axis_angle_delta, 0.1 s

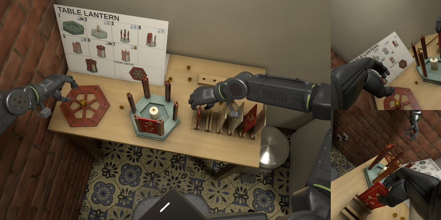R 474 -129 167, 0 0 -100, 19 98 0, 24, tips 13 21 105, 18 57 105, 4 57 105, -11 58 102, -23 60 92. L 532 299 260, 3 -27 -96, -88 45 -15, 30, tips 12 -18 105, 20 -60 105, 6 -61 105, -8 -34 55, -18 -33 50. Base. Camera 151 25 1063, 34 -3 -94, -9 -100 0

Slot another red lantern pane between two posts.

right position: 0.0 0.0 -1.5; rotation: -0.20 -0.97 -0.13 0.2; gripper: 2.3; thumb: 0.0 0.0 0.0; middle: 0.0 0.0 0.0; little: 0.0 0.0 0.0
left position: 0.0 0.0 0.0; gripper: 2.9; thumb: 0.0 0.0 0.0; ring: 0.0 0.0 0.0; little: 0.0 0.0 0.0
